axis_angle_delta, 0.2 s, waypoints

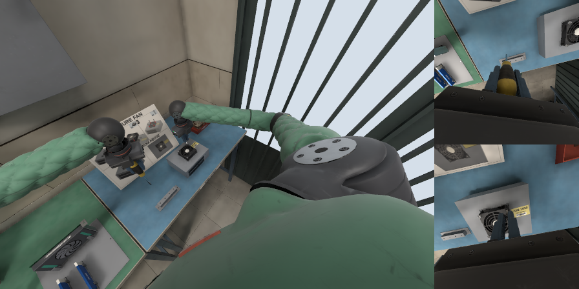R 676 -252 144, 0 0 -100, 28 -96 0, 8. L 557 18 260, 0 -1 -100, -22 -97 1, 29. Base. Head -38 50. Camera 125 -50 773, 50 -40 -77, -62 -79 0

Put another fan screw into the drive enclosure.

right position: 0.0 0.1 -0.1; rotation: 0.96 0.29 0.01 0.7; gripper: 0.5
left position: 0.0 0.0 0.0; gripper: 0.0
base: 0.0 0.0 0.0
